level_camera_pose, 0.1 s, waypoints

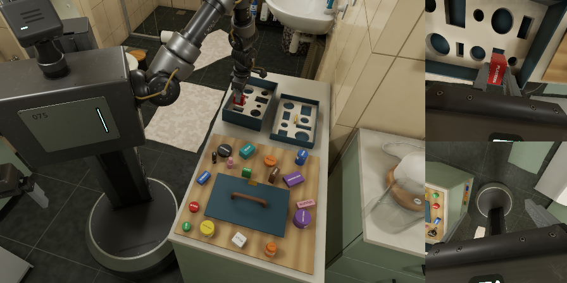R -424 537 262, 0 100 0, -96 0 -28, 110. L 119 776 901, 0 100 0, -40 0 -92, 27. Camera 868, 0 77 64, 100 0 0
R394634315500600500404500472110 L530694475500600500460500408027

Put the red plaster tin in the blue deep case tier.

R394634315500600500404500473110 L530700475500600500461500408000
